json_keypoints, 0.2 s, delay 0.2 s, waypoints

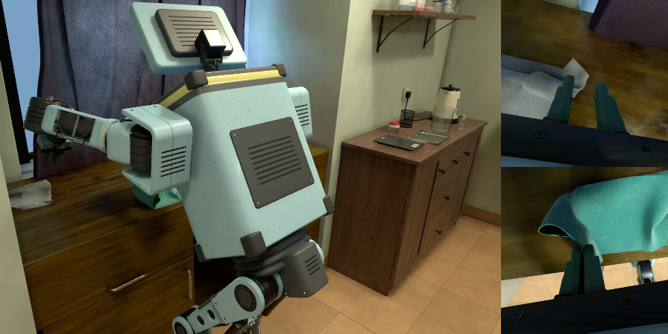R 389 66 853, 1 7 -100, 1 -100 -7, 3. L 755 259 872, 53 14 -84, 8 -99 -12, 26. Base. Camera -728 745 1399, 64 -69 -36, -72 -69 4
{"right": {"points": [387.9, 57.5, 972.8, 388.6, 77.4, 853.9, 388.8, 54.9, 852.3]}, "left": {"points": [691.6, 242.0, 972.9, 756.5, 235.8, 869.6, 753.0, 281.4, 874.9]}, "base": [0.0, 0.0, 0.000]}

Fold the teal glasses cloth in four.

{"right": {"points": [389.4, 15.2, 968.7, 389.0, 46.9, 852.3, 389.2, 23.6, 848.4]}, "left": {"points": [691.4, 242.3, 973.0, 756.3, 236.2, 869.7, 752.7, 281.7, 875.0]}, "base": [-0.1, 0.5, 0.000]}
